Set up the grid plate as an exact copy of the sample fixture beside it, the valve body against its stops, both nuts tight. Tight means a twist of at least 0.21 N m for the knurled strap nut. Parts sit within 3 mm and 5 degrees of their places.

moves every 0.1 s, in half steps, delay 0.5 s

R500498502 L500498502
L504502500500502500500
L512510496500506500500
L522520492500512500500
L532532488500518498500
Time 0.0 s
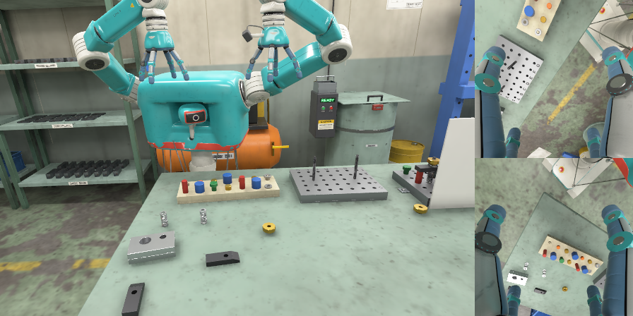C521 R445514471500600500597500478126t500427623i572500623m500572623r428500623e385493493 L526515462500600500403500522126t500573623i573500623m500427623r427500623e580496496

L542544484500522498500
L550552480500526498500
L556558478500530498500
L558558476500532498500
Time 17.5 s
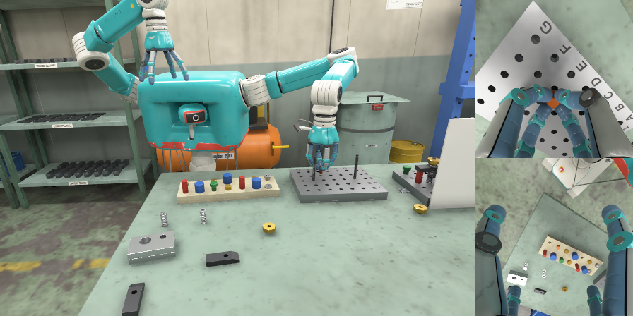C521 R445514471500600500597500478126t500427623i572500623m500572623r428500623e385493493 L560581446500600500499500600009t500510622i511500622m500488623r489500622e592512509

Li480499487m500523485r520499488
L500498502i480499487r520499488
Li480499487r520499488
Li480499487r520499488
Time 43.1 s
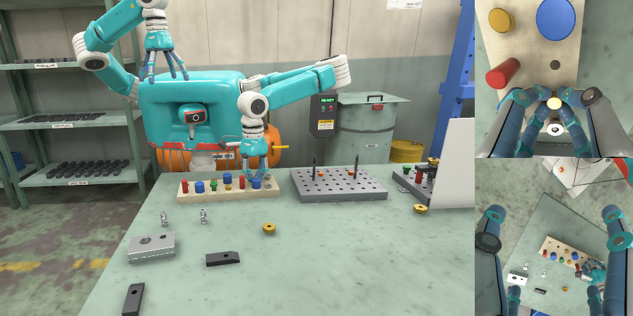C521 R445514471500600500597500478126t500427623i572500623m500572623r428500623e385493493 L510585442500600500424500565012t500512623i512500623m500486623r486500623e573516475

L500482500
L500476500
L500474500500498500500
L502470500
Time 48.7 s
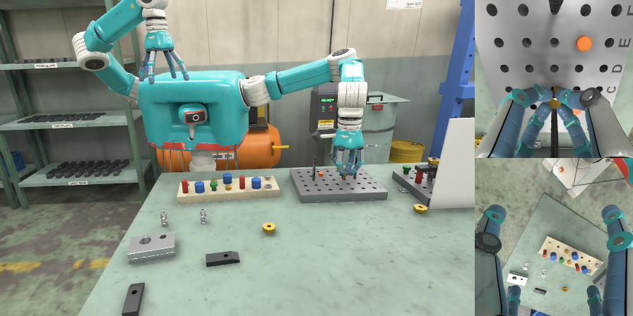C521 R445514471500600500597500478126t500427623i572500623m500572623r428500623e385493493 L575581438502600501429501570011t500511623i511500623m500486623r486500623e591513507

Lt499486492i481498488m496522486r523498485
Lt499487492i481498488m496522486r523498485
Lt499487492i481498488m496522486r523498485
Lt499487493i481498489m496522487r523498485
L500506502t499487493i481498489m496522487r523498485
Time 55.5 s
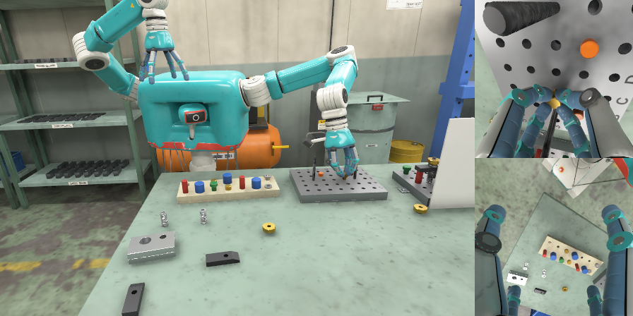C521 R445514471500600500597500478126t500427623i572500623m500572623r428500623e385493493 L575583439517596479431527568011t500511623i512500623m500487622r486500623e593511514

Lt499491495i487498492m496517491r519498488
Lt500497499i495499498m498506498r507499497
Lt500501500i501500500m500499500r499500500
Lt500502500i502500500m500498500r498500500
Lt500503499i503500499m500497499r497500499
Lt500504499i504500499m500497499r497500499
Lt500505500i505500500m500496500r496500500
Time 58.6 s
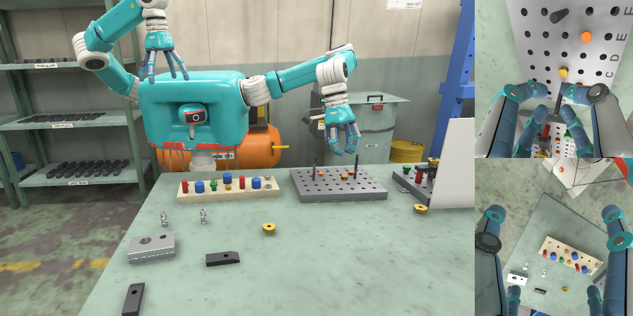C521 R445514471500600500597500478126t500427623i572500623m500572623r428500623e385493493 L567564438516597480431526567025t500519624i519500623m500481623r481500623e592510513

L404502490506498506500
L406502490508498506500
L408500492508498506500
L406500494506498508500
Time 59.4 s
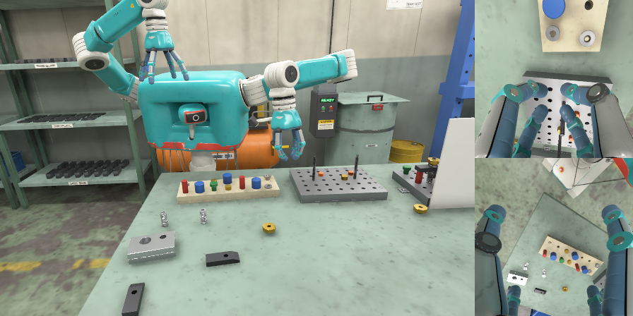C521 R445514471500600500597500478126t500427623i572500623m500572623r428500623e385493493 L529566434509599491427513567025t500519624i519500623m500481623r481500623e579514483

L422506492506498506500
L440518494
L462530496502500504500
L484542498
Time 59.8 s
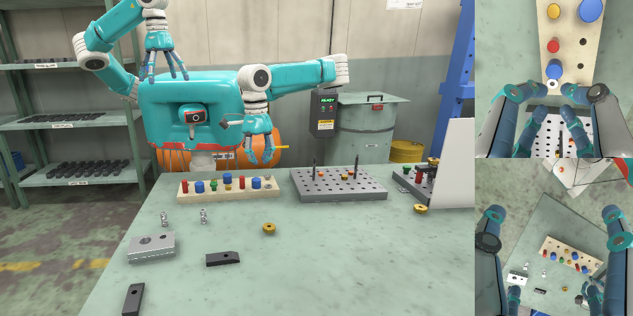C521 R445514471500600500597500478126t500427623i572500623m500572623r428500623e385493493 L508568432504600496425506565025t500519624i519500623m500481623r481500623e566516470

L496546500
L500538502
L500524502
L500512502
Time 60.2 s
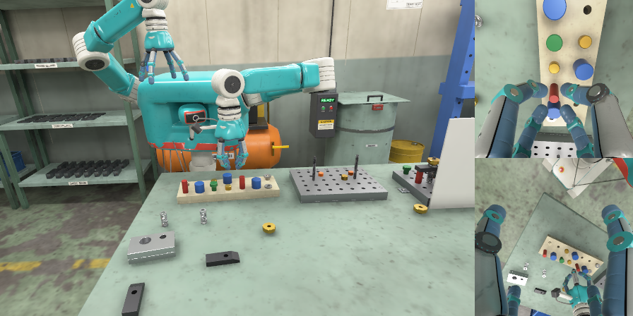C521 R445514471500600500597500478126t500427623i572500623m500572623r428500623e385493493 L492571430501600500424501565025t500519624i519500623m500481623r481500623e556518463

L500502502
hold
hold
hold
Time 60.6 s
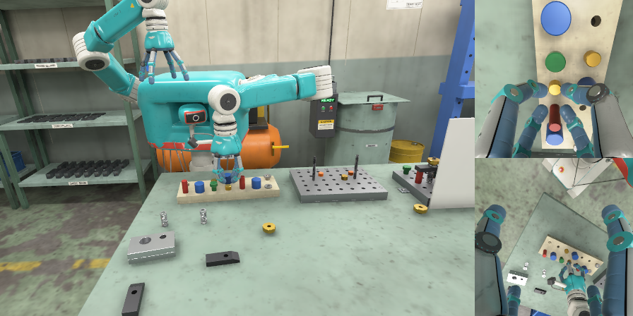C521 R445514471500600500597500478126t500427623i572500623m500572623r428500623e385494493 L491581430500600500424500565025t500519624i519500623m500481623r481500623e556522462

L500504502
L498512502
L498514504
L498512502
L500506502
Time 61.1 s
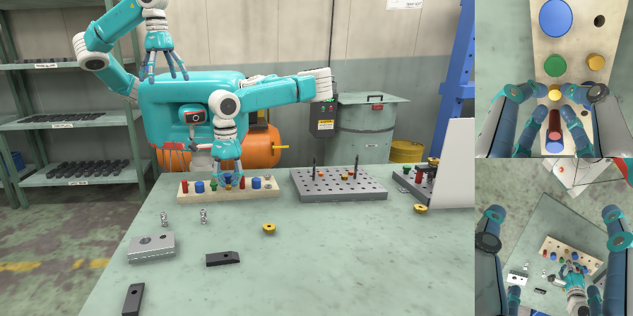C521 R445514471500600500597500478126t500427623i572500623m500572623r428500623e385494493 L491582430500600500424500565025t500519624i519500623m500481623r481500623e556523462

hold
hold
hold
Lt500494500i496500501m500505500r505500500
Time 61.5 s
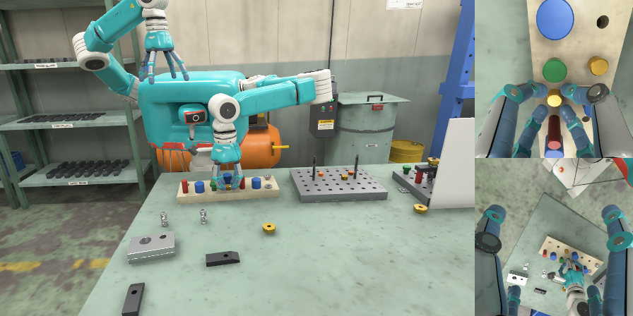C521 R445514471500600500597500478126t500427623i572500623m500572623r428500623e385494493 L491585430500600500424500565025t500519624i519500623m500481623r481500623e556524461

hold
Lt500494500i495500500m500505500r506500500
Lt500494500i494500500m500505500r506500500
Lt500499500i494500500m500501500r501500500
Lt500496498i495500498m500505498r505500498
Lt500490494i487500492m500514492r514500492
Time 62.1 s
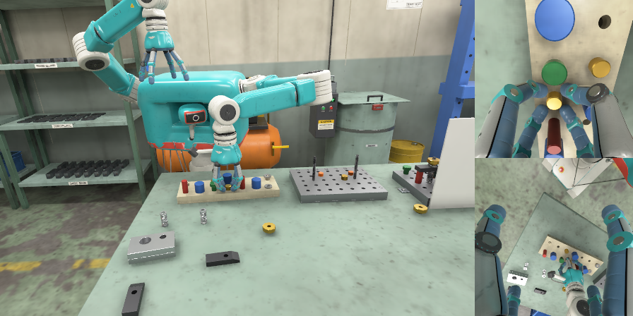C521 R445514471500600500597500478126t500427623i572500623m500572623r428500623e385494493 L491586430500600500424500565018t500515624i517500624m500484623r484500623e556525461

Lt500484491i480500487m500521487r522500487
Lt500488493i484500490m500517490r518500489
Li485500491r518500490
Lt500489494
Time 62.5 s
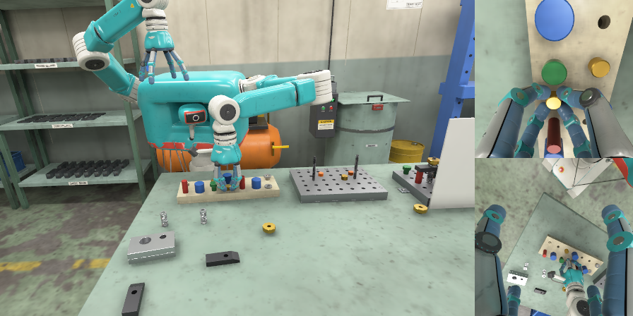C521 R445514471500600500597500478126t500427623i572500623m500572623r428500623e385494493 L491585430500600500424500565015t500514624i513500625m500485624r485500624e556525461

L500490502
L500480502
L502472502
L502470502
L500464502
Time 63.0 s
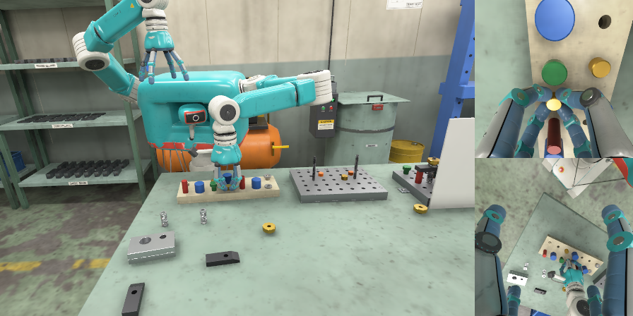C521 R445514471500600500597500478126t500427623i572500623m500572623r428500623e385494493 L491586430500600500424500565012t500512623i512500623m500486623r486500623e556525461

L500452500
L504440500
L506430502
L520432504
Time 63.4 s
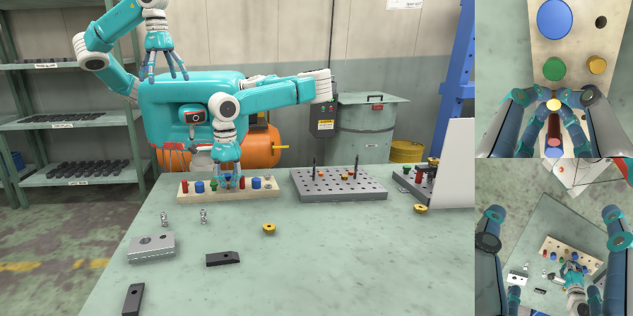C521 R445514471500600500597500478126t500427623i572500623m500572623r428500623e385494493 L491582430500600500424500565012t500512623i512500623m500486623r486500623e556523462

L542446506
L568462508500502498500e548478536
L586476512500504500500i486499492m499517491r518499490
L596486512500504500500i486499492m499517491r518499490
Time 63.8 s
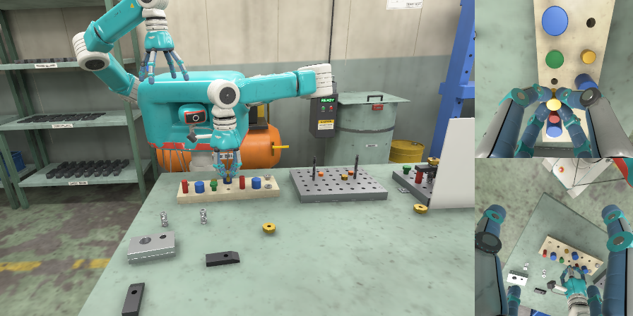C521 R445514471500600500597500478126t500427623i572500623m500572623r428500623e385494493 L491572430500600500424500565012t500512623i512500623m500486623r486500623e556518463

L602492512i486499492m499517491r518499490
L602492514500502500500i486499492m499517490r518499490
L600488514500504500500i486499492m498517490r518499490
L600488514i486499492m498517490r518499490
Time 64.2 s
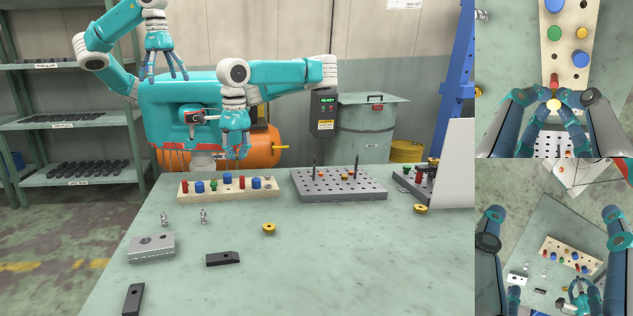C521 R445514471500600500597500478126t500427623i572500623m500572623r428500623e385493493 L505562431500600500425500566012t500512623i512500623m500486623r486500623e566514470

L598492512500502498500i486499492m498517491r518499490
L596496512500504498500i486499492m498517491r518499490
L596494510i486499492m498517491r518499490
L588494510500502500500i486499492m498517491r518499490
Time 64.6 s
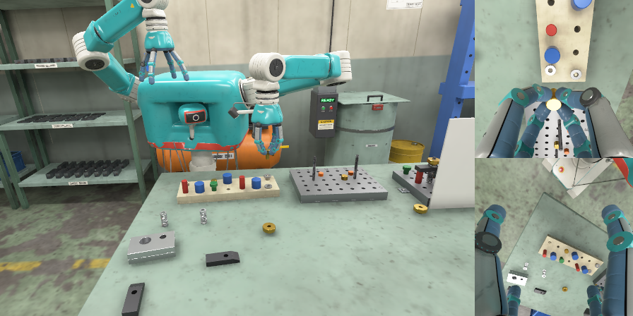C521 R445514471500600500597500478126t500427623i572500623m500572623r428500623e385493493 L524561434500600499426500567012t500512623i512500623m500486623r486500623e579513484

L574500508500502500500i486499492m498517491r518499490
L552512506i486499492m498517491r518499490
L530526504i486499492m498517491r518499490
L512538502i486499492m498517491r518499490
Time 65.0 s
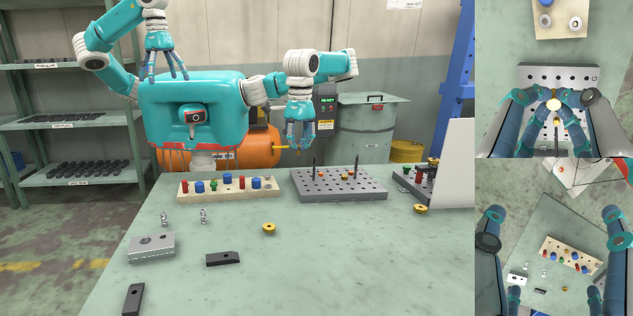C521 R445514471500600500597500478126t500427623i572500623m500572623r428500623e385493493 L545560436500600499428501569012t500512623i512500623m500486623r486500623e587512497

L504544502i486499492m498517491r518499490
L500548502i486499492m498517491r518499490
L500548502i486499492m498517490r518499489
L500542502500502500500i486499492m498518490r518499489
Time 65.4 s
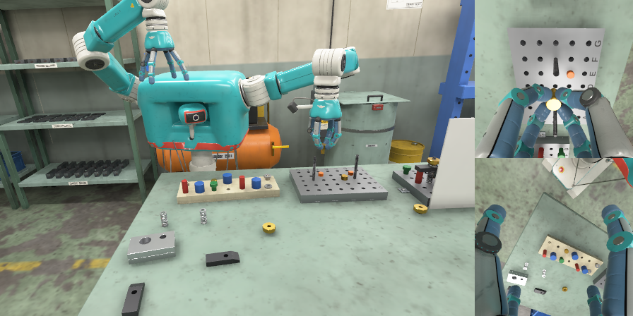C521 R445514471500600500597500478126t500427623i572500623m500572623r428500623e385493493 L560563438500600500428500570012t500512623i512500623m500486623r486500623e590512504

L500532502i486499492m498518490r518499489
L498518502t499490495i486498492m498518490r518499490
L498506502t499490495i486498492m498518490r518498490
L500498502t499490495i486498492m498518490r518498490
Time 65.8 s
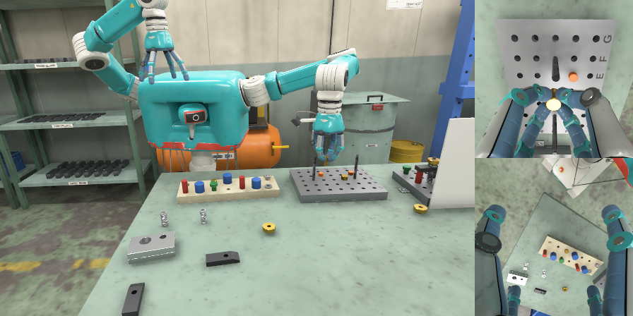C521 R445514471500600500597500478126t500427623i572500623m500572623r428500623e385493493 L560574438500600500428500570012t500512623i512500623m500486623r486500623e590513504

Li486498492m498518490r518498489
Li486498492m497518490r518498489
Li486498492m497518490r518498489
Li486498492m497518490r518498490
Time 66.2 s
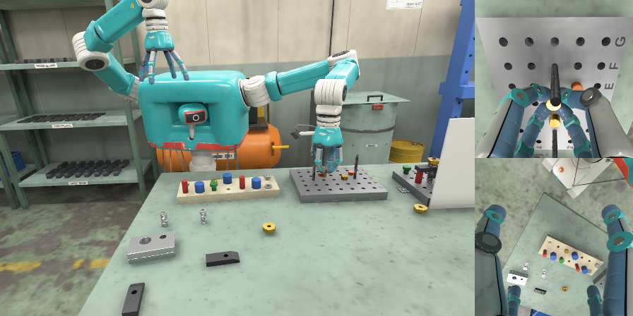C521 R445514471500600500597500478126t500427623i572500623m500572623r428500623e385493493 L560579438500600500429500570012t500512623i512500623m500486623r486500623e590514503

L500500502i486498492m497518490r518498490
L498504504i486498492m497518490r518498490
L498506502t499490495i486498493m497518490r518498490
L500504500t499490495i486498493m497518490r518498490
Lt499490495i486498493m497518490r518498490
Lt499490495i486498492m497518490r518498490
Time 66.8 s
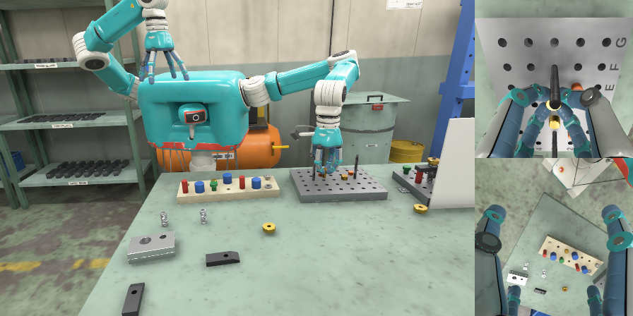C521 R445514471500600500597500478126t500427623i572500623m500572623r428500623e385493493 L560579438500600500429500570012t500512623i512500623m500486623r486500623e590514503

Lt499490495i486498492m497518490r518498490
Lt499490495i486498492m497518490r518498490
L500498502t499490495i486498493m497518490r518498490
Lt499490495i486498493m497518490r519498490
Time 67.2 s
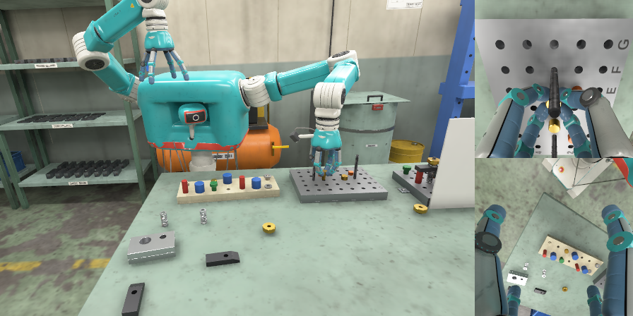C521 R445514471500600500597500478126t500427623i572500623m500572623r428500623e385493493 L560581438500600500429500570012t500512623i512500623m500486623r486500623e590514503

L502500504t499490495i486498493m497518490r519498490
L502500504t499490495i486498493m497518490r519498490
L500502502t499490495i486498492m497518490r519498489
Lt499490495i486498492m497518490r519498489
Lt499490495i486498492m497518490r519498489
Lt499490495i486498492m497518490r519498489
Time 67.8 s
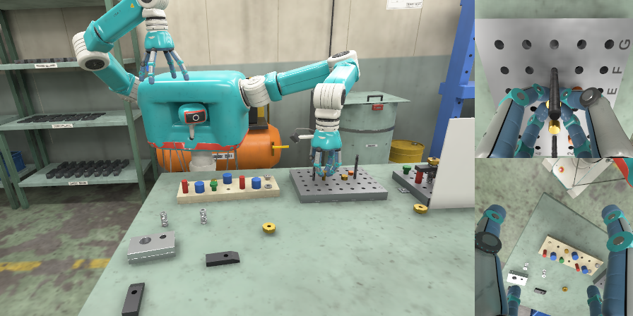C521 R445514471500600500597500478126t500427623i572500623m500572623r428500623e385493493 L560581438500600500429500570012t500512623i512500623m500486623r486500623e590514503

Lt499490495i487498493m497518490r519498489
Lt499490495i487498493m497518490r519498489
L500504502t499490495i487498493m497518490r519498489
L500510502t499490495i487498493m497518490r519498489
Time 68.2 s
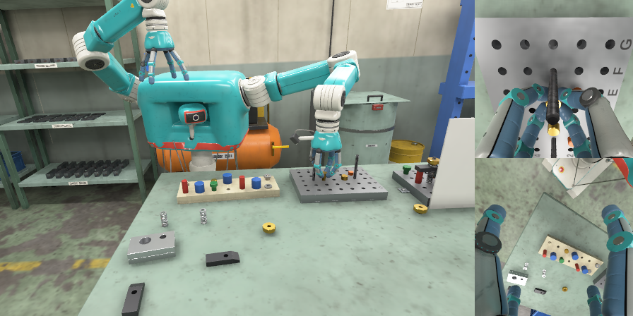C521 R445514471500600500597500478126t500427623i572500623m500572623r428500623e385493493 L560582438500600500429500570012t500512623i512500623m500486623r486500623e590515503

L500512502t499490495i487498493m497518490r519498489
L500510500t499490495i487498493m497518490r519498489
L500506500t499490495i487498493m497518490r519498489
Lt499490495i487498493m497518490r519498489
Lt499489494i484498491m497520488r521498487
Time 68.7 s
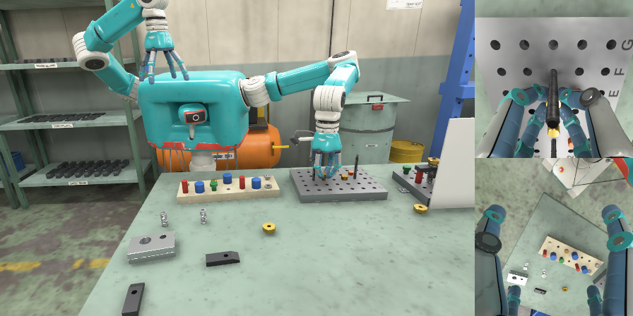C521 R445514471500600500597500478126t500427623i572500623m500572623r428500623e385493493 L560584438500600500429501570012t500512623i512500623m500486623r487500623e590515502

Lt499487492i482498489m497522486r523498485
Lt499489495i485498492m498518490r518498490
Lt500497498i495499497m499506497r506499497
Lt500501500i501500500m500499500r499500500
Lt500503500i502500500m500498500r498500500
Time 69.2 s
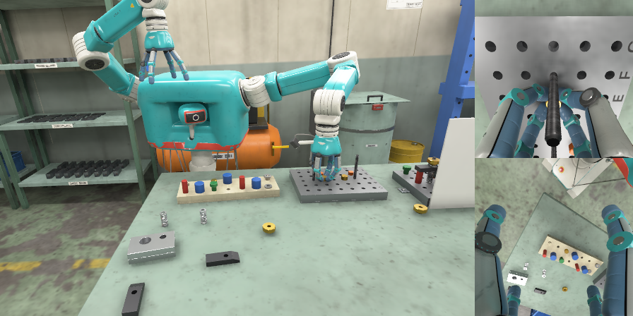C521 R445514471500600500597500478126t500427623i572500623m500572623r428500623e385493493 L560585438500600500429501570013t500512623i513500623m500486623r486500623e590515502

Lt500503500i503500500m500497500r497500500
Lt500504500i504500500m500496500r496500500
Lt500506500i505500500m500495500r495500500
Lt500506500m500495500r495500500
Lt500505500i504500500m500495500
Lr497500501
Lt500501501i502500501m500500501r499500501
Lt500496499i494500498m500506498r506500498
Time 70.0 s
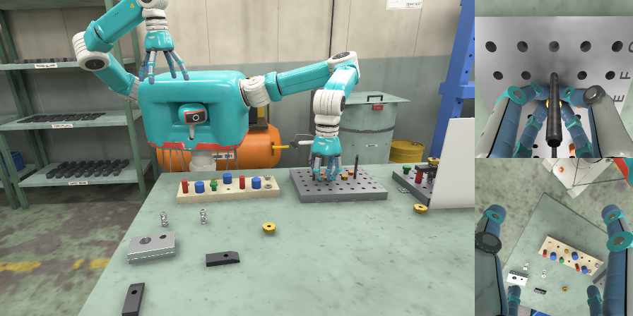C521 R445514471500600500597500478126t500427623i572500623m500572623r428500623e385493493 L560585438500600500429501570022t500517623i517500623m500481623r482500623e590515502

Lt500490496i485500494m500515494r514500494
Lt500485493i478500489m500522489r521500489
Lt500490495i485500492m500515492r515500492
Lt500507503i508500503m500494503r494500503
Lt500508504i509500503m500493504r493500503
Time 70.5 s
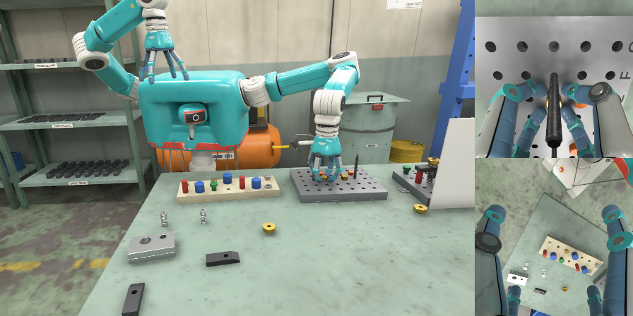C521 R445514471500600500597500478126t500427623i572500623m500572623r428500623e385493493 L560585438500600500429501570027t500520623i519500623m500480623r481500623e590515502

Lt500509504i510500503m500492504r492500503
Lt500504502i505500502m500496502r494500503
L502496502i501500501r496500502
L502488502t500502501i498500500m500498501
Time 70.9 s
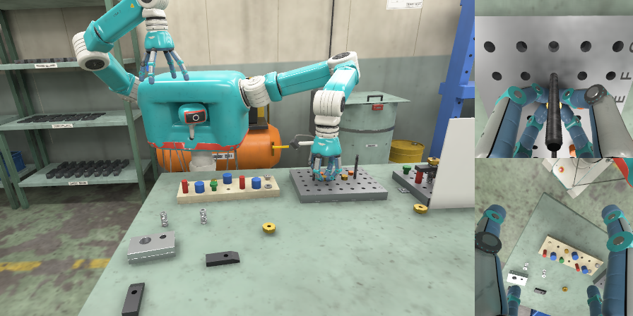C521 R445514471500600500597500478126t500427623i572500623m500572623r428500623e385493493 L560586438500600500429500570014t500514620i513500621m500486621r486500621e590515502

L500472504t500499500m500499500
L500450502m500501499r501500499
L500432502t500498499r503500499
L498418500
